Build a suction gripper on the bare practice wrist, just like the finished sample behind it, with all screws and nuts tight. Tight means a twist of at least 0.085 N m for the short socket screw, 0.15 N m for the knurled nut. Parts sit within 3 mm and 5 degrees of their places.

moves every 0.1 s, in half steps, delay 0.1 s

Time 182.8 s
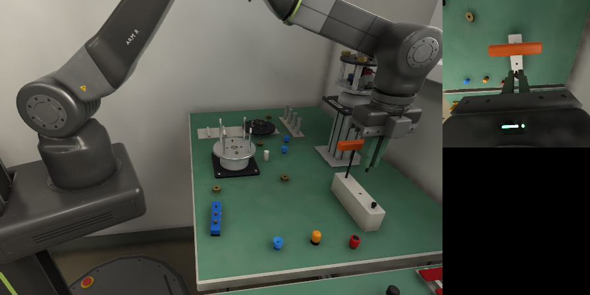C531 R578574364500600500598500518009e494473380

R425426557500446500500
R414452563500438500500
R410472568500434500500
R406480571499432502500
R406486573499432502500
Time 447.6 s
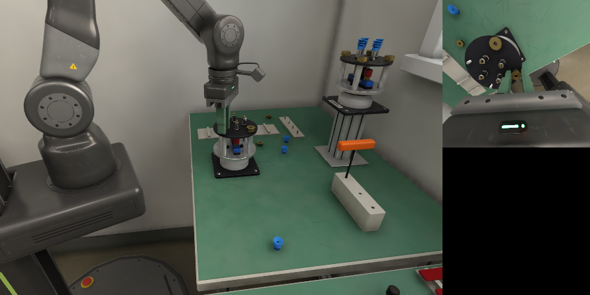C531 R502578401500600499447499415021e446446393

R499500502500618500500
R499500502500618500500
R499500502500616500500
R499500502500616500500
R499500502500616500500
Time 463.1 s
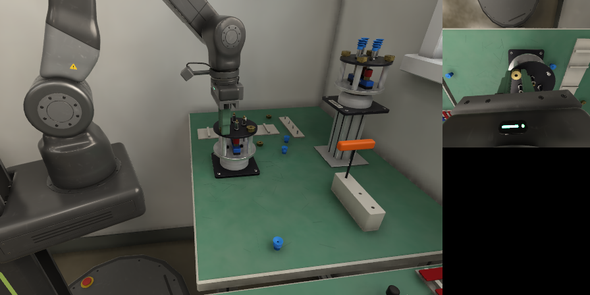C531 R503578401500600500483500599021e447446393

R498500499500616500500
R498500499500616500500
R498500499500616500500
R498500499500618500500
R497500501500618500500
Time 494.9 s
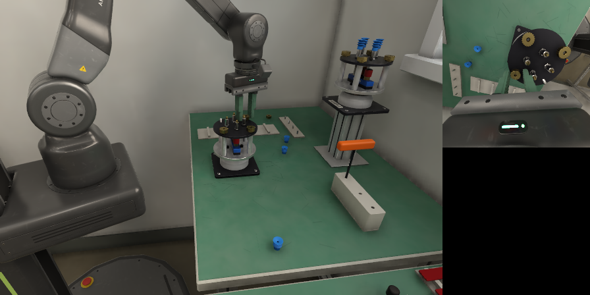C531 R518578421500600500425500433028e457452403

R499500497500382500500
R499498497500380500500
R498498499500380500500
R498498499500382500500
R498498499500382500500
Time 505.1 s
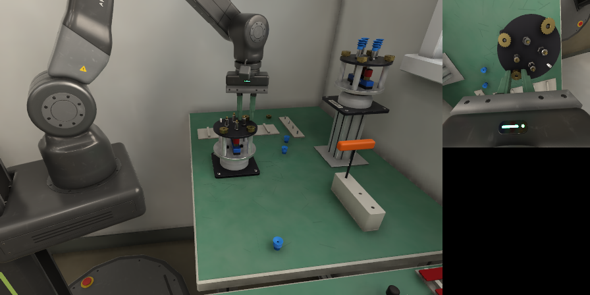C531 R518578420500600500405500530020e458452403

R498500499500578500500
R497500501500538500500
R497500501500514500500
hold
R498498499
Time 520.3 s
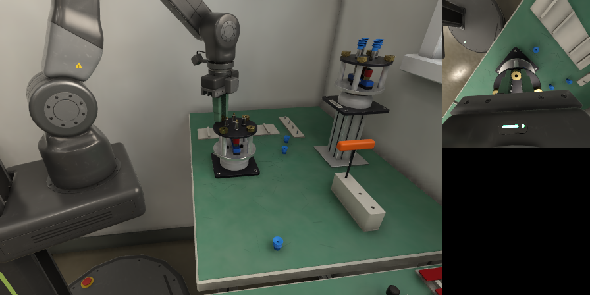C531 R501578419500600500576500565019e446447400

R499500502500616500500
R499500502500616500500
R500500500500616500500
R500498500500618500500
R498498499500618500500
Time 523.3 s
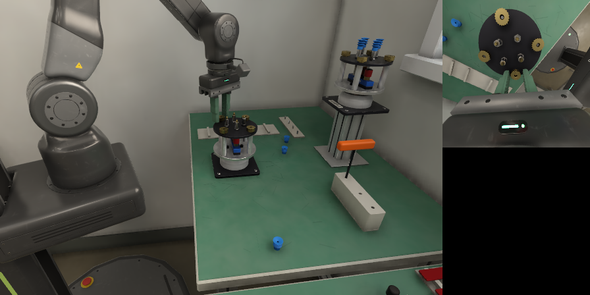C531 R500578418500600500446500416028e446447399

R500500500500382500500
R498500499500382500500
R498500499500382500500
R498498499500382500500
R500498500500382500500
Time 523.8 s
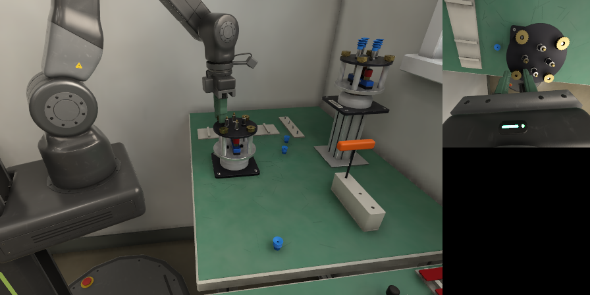C531 R500578419500600500553500415028e446447399

R498500499500382500500
R498500499500382500500
R498500499500382500500
R500498500500382500500
R500498500500382500500
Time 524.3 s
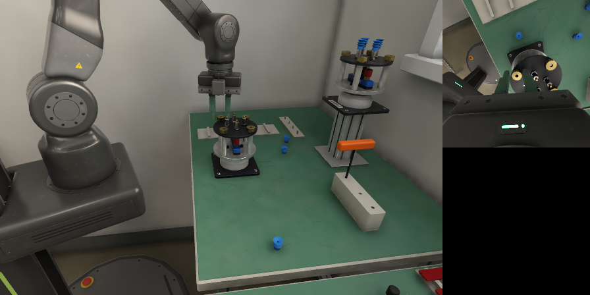C531 R500578419500600500599500510028e446447400

R498500499500382500500
R498500499501382498500
R500500500501382498500
R500500500500382500500
R498500499500388500472
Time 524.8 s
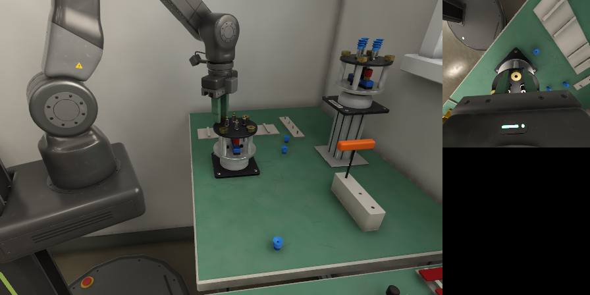C531 R500578419500600500534500594028e446447400

R498498499500424500500
hold
R500498500500538500500
R500498500501592498500
R500498500501614498500
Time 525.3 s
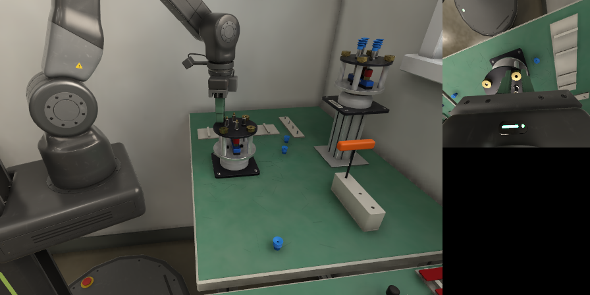C531 R500578419500600500533500594019e446447400

R501498498500618500500
R501498498500620500500
R499498497501620498500
R499500497500618500500
R499500497500618500500
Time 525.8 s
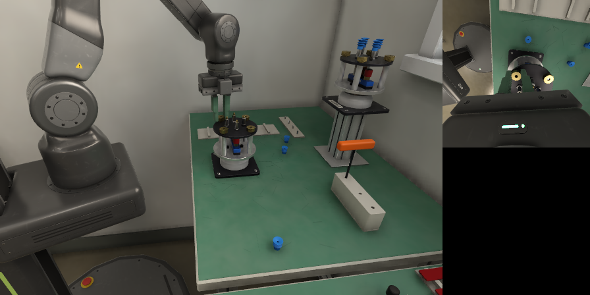C531 R500578419500600500599500510019e446447400

R499500497500618500500
R499500497500618500500
R499500497500618500500
R497500497500618500500
R497500497500618500500
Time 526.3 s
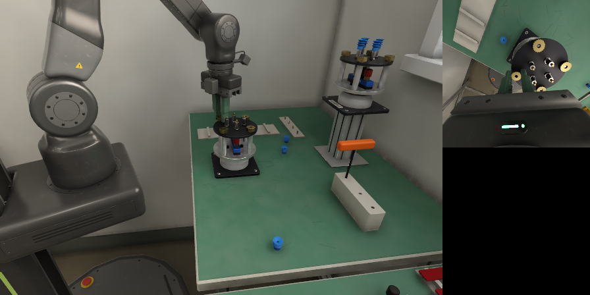C531 R501578419500600500553500415019e446447400

R496500499500618500500
R498498499500620500500
R498498499500620500500
R498498499500618500500
R497500501500618500500
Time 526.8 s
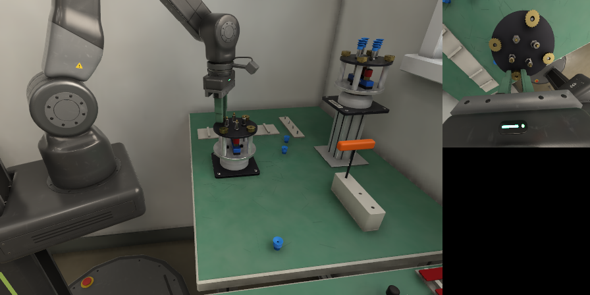C531 R500578418500600499446499416019e446447400

R497500501500618500500
R497500501502618501500
R497500501500618500500
R497500503500618500500
R499500502501618498500
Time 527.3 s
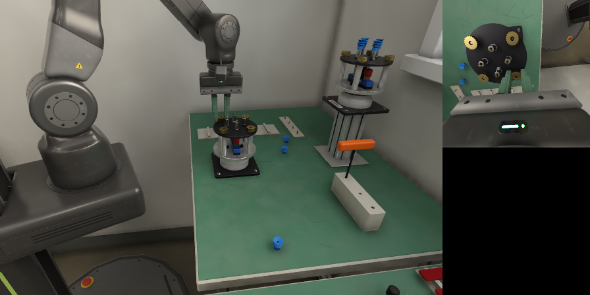C531 R500578418499600500401499512019e446447400

R499498502501612498514
R499498502501576498509
R499498502501536498500
R499498502500512500500
hold
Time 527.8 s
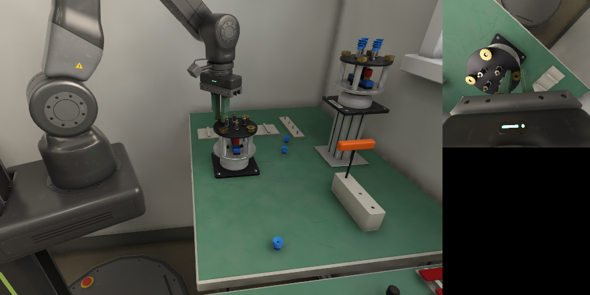C531 R500578419499600500425500566028e446447400

hold
hold
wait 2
R500500500501452498500
R500500500501402498500
R498500499500384500500
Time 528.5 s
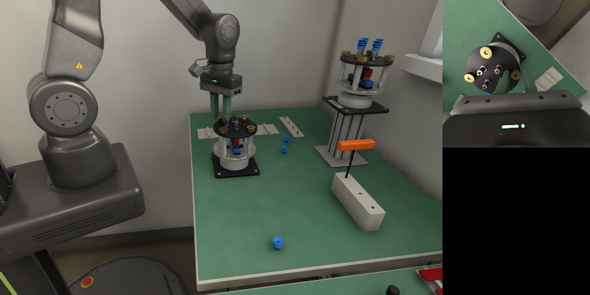C531 R500578419500600500411500545028e446447400

R498500499499384502500
R499500497500384500500
R501498498500382500500
R498498499500382500500
R498500499500384500500
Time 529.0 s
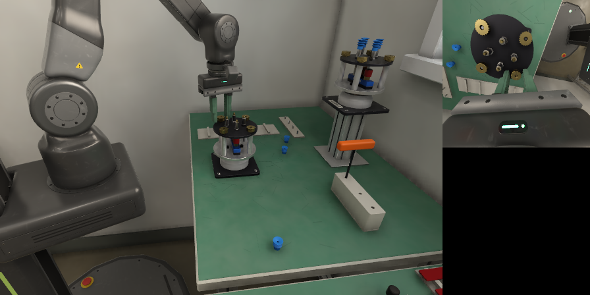C531 R500578419500600500420500440028e446447400

R498500499500384500500
R499498497500384500500
R499498497500382500500
R498500499500382500500
R500500500500384500500
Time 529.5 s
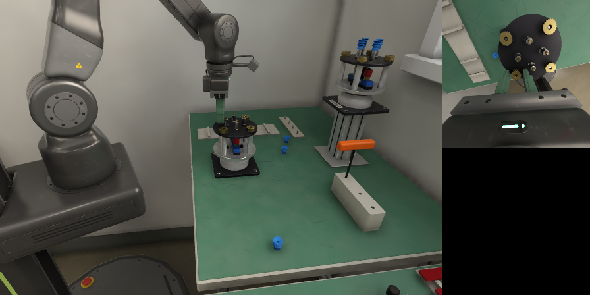C531 R500578418500600500519500402028e446447399

R501498498500384500500
R499498497500384500500
R498498499498384499500
R498500499498382499500
R498500499500382500500
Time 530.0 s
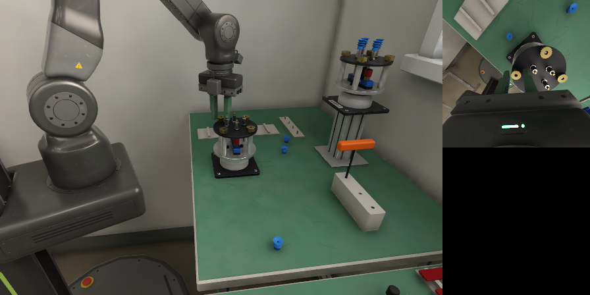C531 R500578418500600500596500472028e446447400

R498500499500384500500
R500498500500384500500
R498500499500384500500
R498500499500384500500
R498500499500382500500
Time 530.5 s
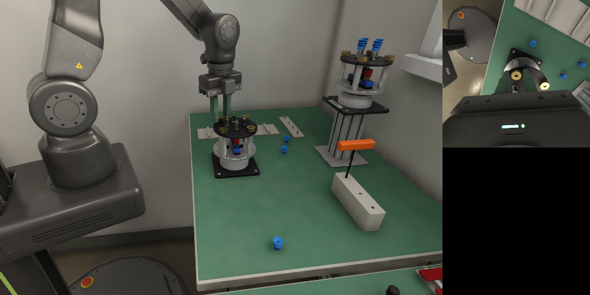C531 R500578419500600500568500574028e446447400

R498500499500382500500
R498500499500384500500
R498498499500390500472
R499498497500426500500
hold
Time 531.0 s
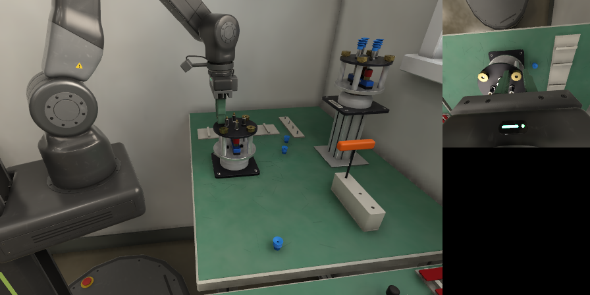C531 R500578419500600500470500595028e446447400

R501500498502538501500
R502500501500592500500
R503500499500614500500
R503500499501620498500
R501500496499620497500
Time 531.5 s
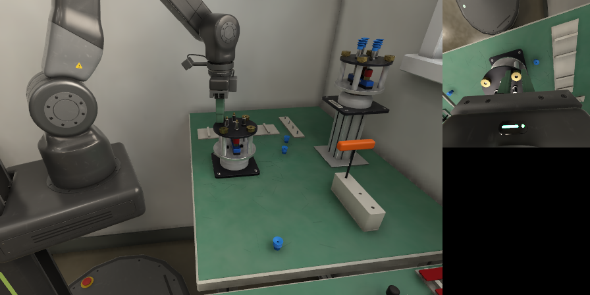C531 R500578419500600501529500596020e446447400

R501500496498620499500
R501500496500620500500
R499500497500620500500
R499500497500620500500
R498500499500620500500
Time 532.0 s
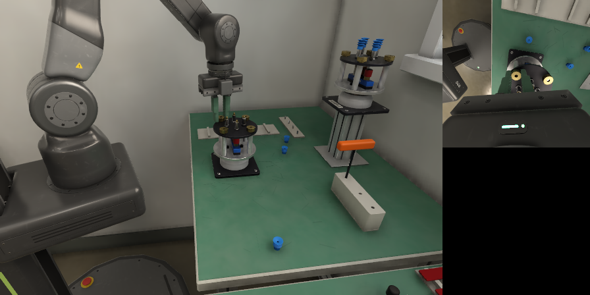C531 R501578419500600500599500514019e446447400

R499500497500618500500
R499502497500618500500
R499502497500618500500
R499502497500618500500
R499502497500618500500
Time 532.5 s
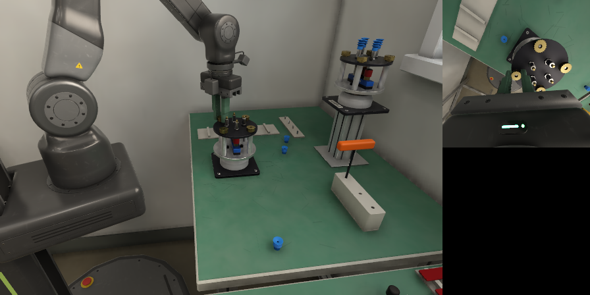C531 R500578419500600500556500417019e446447400

R499502497500620500500
R498502499500620500500
R500502500500618500500
R500502500500618500500
R501500498500618500500
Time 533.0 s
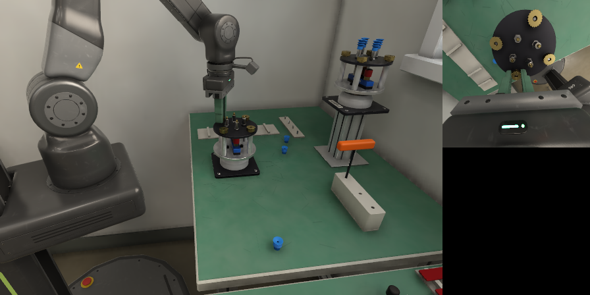C531 R500578419500600500449500414019e446447400

R500500500500618500500
R498500499500618500500
R500500500500618500500
R500500500500612500515
R500500500500576500509
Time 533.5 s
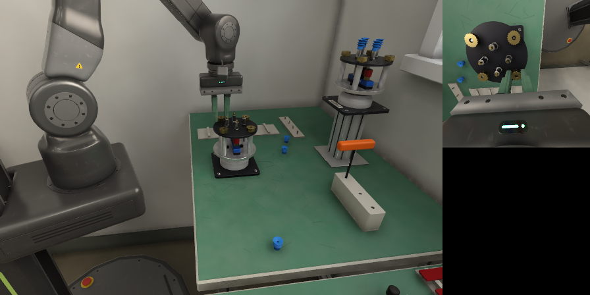C531 R500578419500600500400500508019e447447400

R500500500500528500500
R498500499500462500500
R498500499500408500500
R499500497500386500500
R501500498500382500500
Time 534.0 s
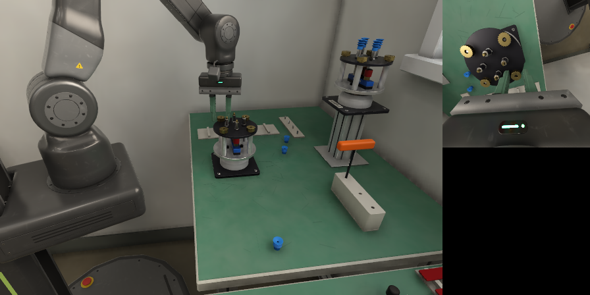C531 R500579419500600500401500486028e446447400

R498500499500382500500
R498500499500382500500
R498498499500382500500
R500498500500380500500
R500498500500380500500
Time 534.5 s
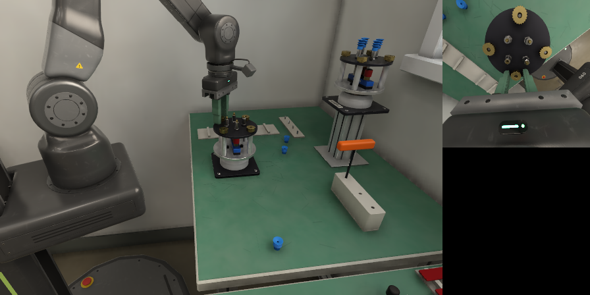C531 R500579418500600500469500405028e446447400

R499500497500382500500
R497500497500382500500
R498498499500382500500
R499498502500382500500
R498500499500382500500
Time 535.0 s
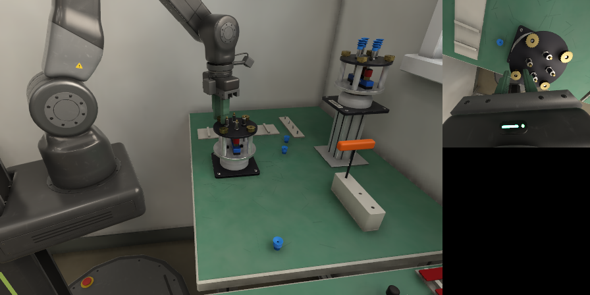C531 R500578418500600500573500431028e446447400

R498500499500382500500
R498498499500382500500
R498498499500382500500
R500498500500382500500
R500500500500382500500
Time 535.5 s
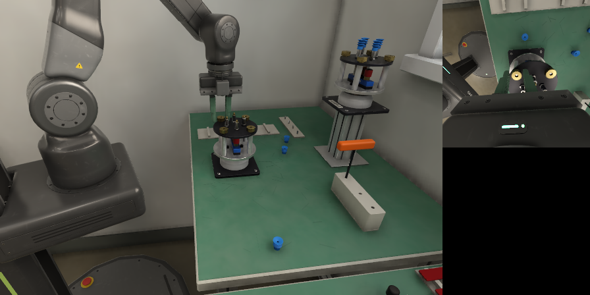C531 R500578419500600500593500536028e446447400

R500500500501382498500
R498500499501382498500
R499500497500382500500
R499500497500382500500
R498498499500388500472
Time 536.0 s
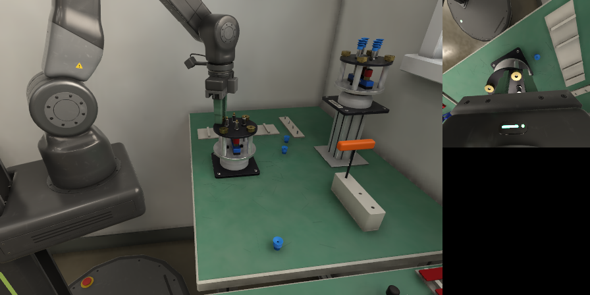C531 R500579419500600500508500600028e447447400

R498498499500424500500
R500498500500464500500
R500500500500488500500
hold
hold
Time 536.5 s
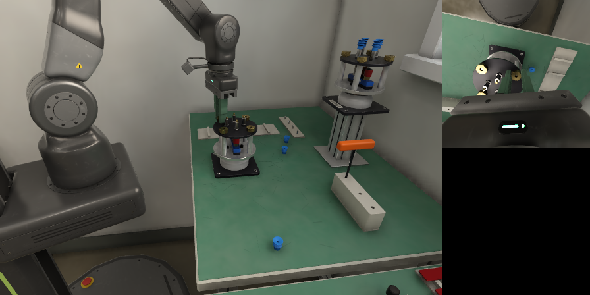C531 R500578419500600500461500592019e447447400

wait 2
R500498500500550500500
R500498500500598500500
R500498500500614500500
R500500500500616500500
R500500500500618500500
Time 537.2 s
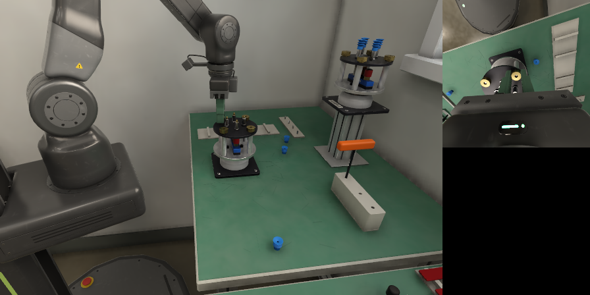C531 R500578419500600500529500596019e447447400

R500500500500618500500
R500500500500616500500
R500500500500616500500
R498500499500616500500
R498500499500618500500
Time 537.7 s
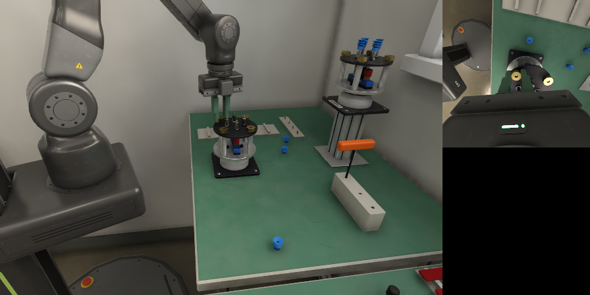C531 R500579419500600500599500517019e446447400

R499500497500618500500
R499500497500616500500
R499500497500616500500
R499498497500618500500
R499500497500618500500
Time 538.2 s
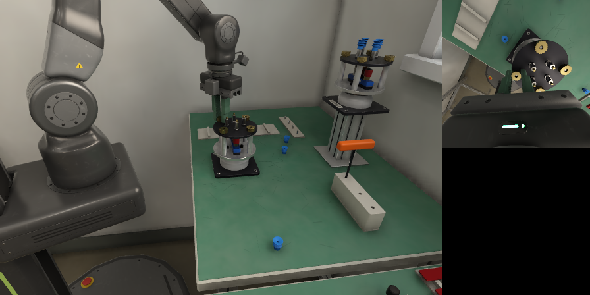C531 R500579419500600500559500419019e446447400

R499500497500616500500
R498500499500616500500
R498500499500616500500
R498500499500616500500
R498500499500618500500
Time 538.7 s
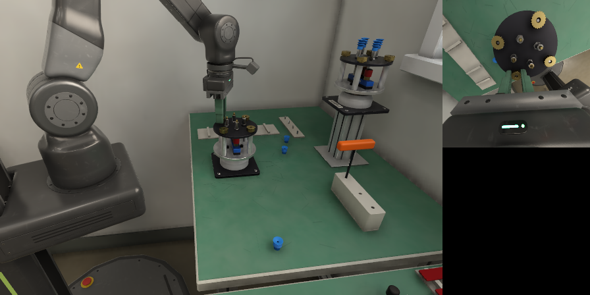C531 R500579419500600500454500411019e446447400

R498500499500618500500
R498500499500616500500
R496500499500616500500
R497500497500618500500
R499500497500618500500
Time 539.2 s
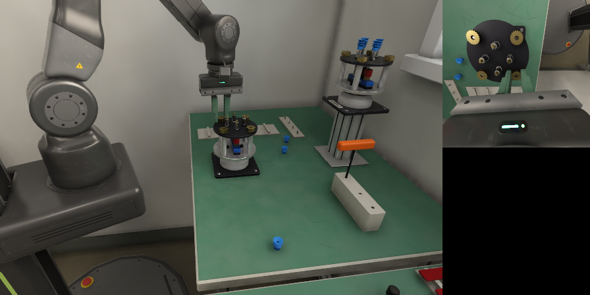C531 R500579419500600500400500502019e447447400

R499500497500610500515
R499500497500574500509
hold
R501500498500462500500
R501500498500408500500
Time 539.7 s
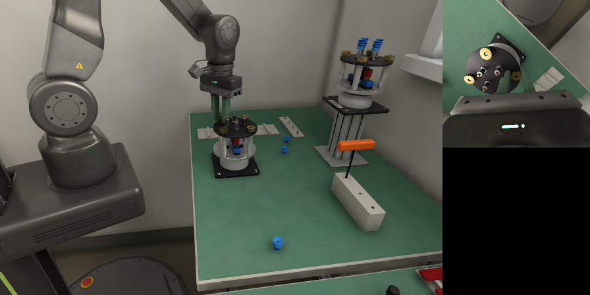C531 R500579418500600500420500560028e447447400

R500498500500386500500
R498498499500382500500
R498498499500380500500
R498498499500382500500
R500500500500382500500
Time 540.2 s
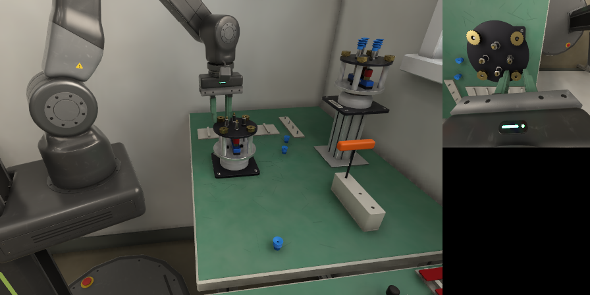C531 R500579418500600500409500457028e446447400

R500500500500382500500
R498500499500382500500
R498500499500382500500
R498500499500382500500
R500498500500382500500
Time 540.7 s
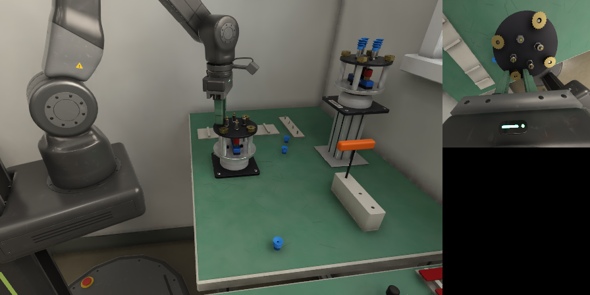C531 R500579418500600500499500400028e446447400

R499498502500382500500
R499500502500382500500
R500500500500380500500
R498500499500380500500
R498500499500382500500
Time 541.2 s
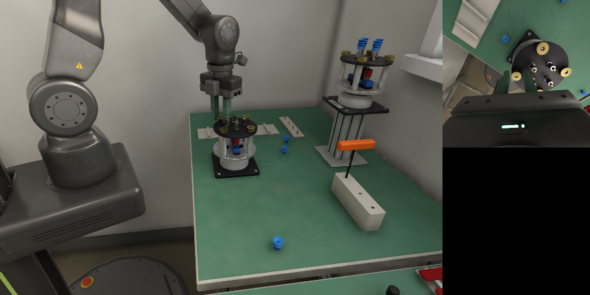C531 R501579419500600500590500456028e447447400

R498500499500382500500
R498498499500382500500
R499498497498382499500
R499498497500382500500
R498500499500382500500
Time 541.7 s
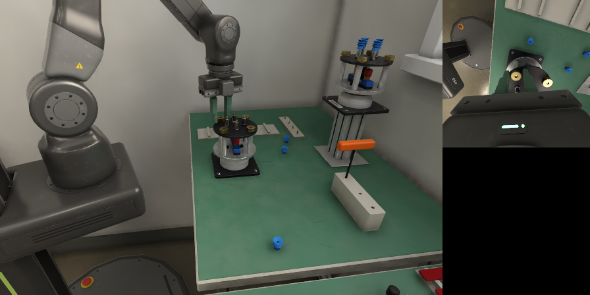C531 R501579419500600500578500562028e447447400

R498500499501382498500
R498498499500388500472
R498498499500424500500
R500500500500474500500
R500500500500538500500
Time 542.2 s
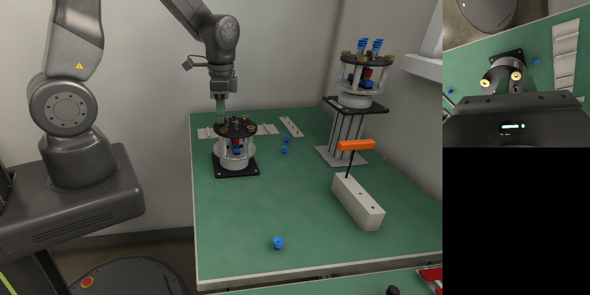C531 R500579419500600500501500600020e447447400

R500500500500592500500
R500500500500614500500
R500498500500618500500
R501500498500618500500
R501500498500618500500
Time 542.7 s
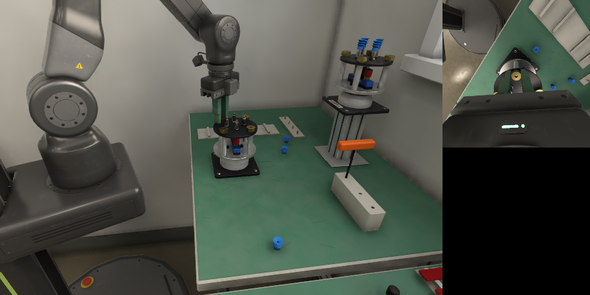C531 R500579419500600500578500562019e447447400

R501500498500618500500
R501500498500620500500
R501500498500620500500
R499500497500618500500
R499500497500618500500
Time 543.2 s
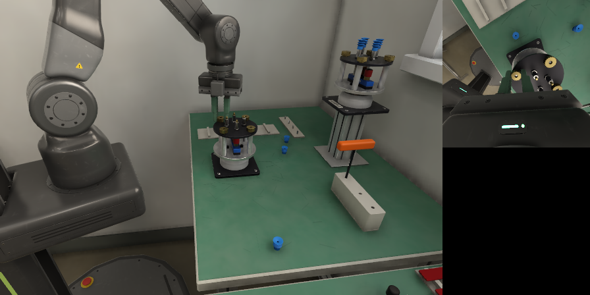C531 R500579419500600500590500456019e447447400

R499498497500618500500
R498500499500618500500
R498500499500618500500
R498498499500620500500
R498498499500620500500
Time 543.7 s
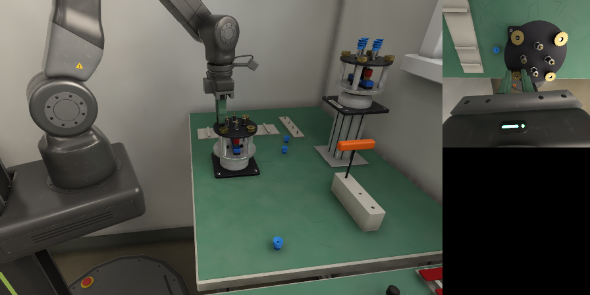C531 R500579419500600500500500400020e447447400

R498498499500620500500
R498500499500620500500
R498500499500620500500
R498500499500620500500
R498500499500622500500
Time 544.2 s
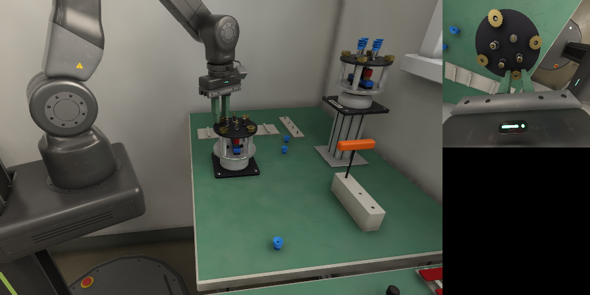C531 R500579419500600500410500457021e447447400

R498500499500620500500
R497498497500618500500
R497498497500612500508
R497498497500576500500
R498498499500538500500
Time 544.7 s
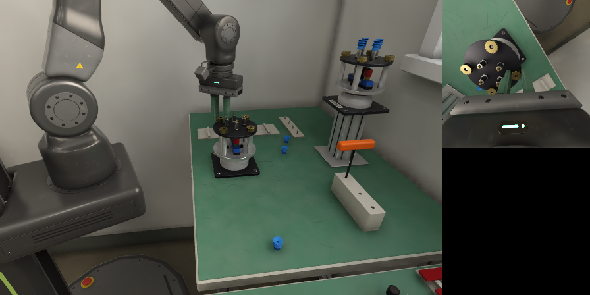C531 R500579419500600500418500558020e447447400

hold
hold
hold
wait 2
R498486499
R499470502500498500505
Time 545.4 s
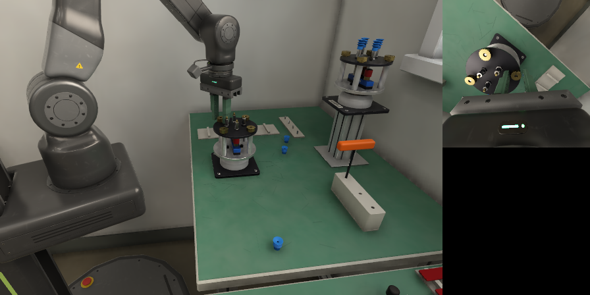C531 R500578419500600500424499565029e446447399

R503450514497486501500
R507444533492470503500
R517482556486448508500
R525532569484434509500
R523580564485442507497
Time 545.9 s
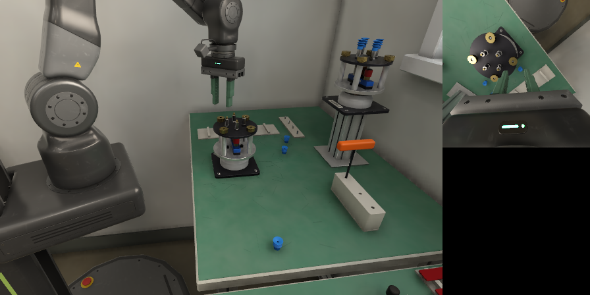C531 R503570428497600493409500541034e448449406

R512606547490458503500
R503612525496476500500
R499604508498490499500
R498582499
R497558497
